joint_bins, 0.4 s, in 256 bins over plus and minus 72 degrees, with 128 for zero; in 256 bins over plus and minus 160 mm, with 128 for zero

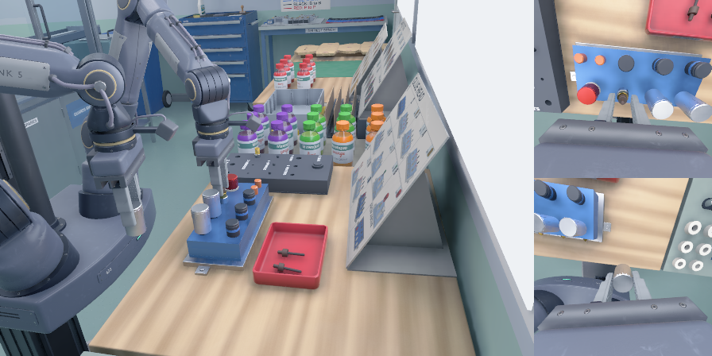R joints 31 3 54 114 -21 74 -162, 332 -170 122, 0 0 -100, 22 -97 0, 33. L joints -24 26 5 105 -22 61 42, 399 69 51, 0 0 -100, 1 -100 0, 28. Torso joints 456. Base. Camera 720 -724 475, -23 87 -44, 97 23 -7

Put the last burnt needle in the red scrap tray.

128 128 128 128 128 128 128 0 128 128 128 128 128 128 128 30 128 128 128 128
